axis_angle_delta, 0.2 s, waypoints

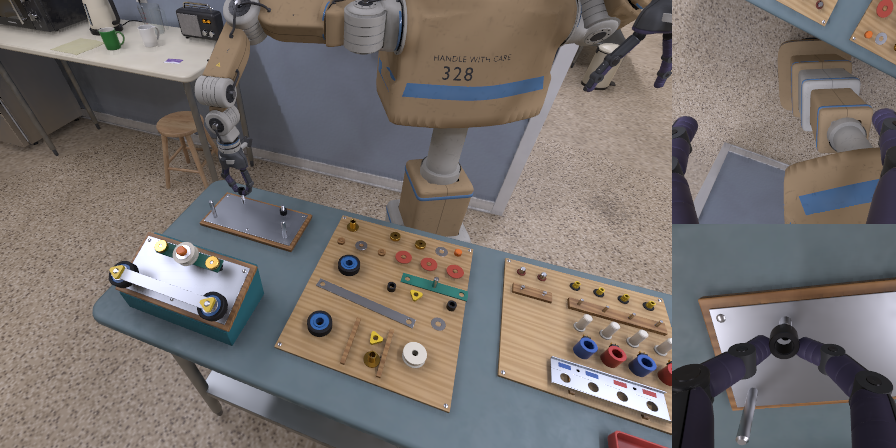R 48 -638 949, 0 0 -100, 57 82 0, 15, tips 0 -16 145, 0 16 146. L 282 200 1341, 0 0 -100, 0 -100 0, 126, tips 0 75 146, 0 -74 147. Base. Camera 915 -449 1653, -70 8 -71, 11 99 0

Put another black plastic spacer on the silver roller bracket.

right position: 0.0 0.1 0.0; gripper: 0.1; thumb: 0.0 0.5 -0.2; index: 0.0 -0.8 -0.3
left position: 0.0 0.0 0.0
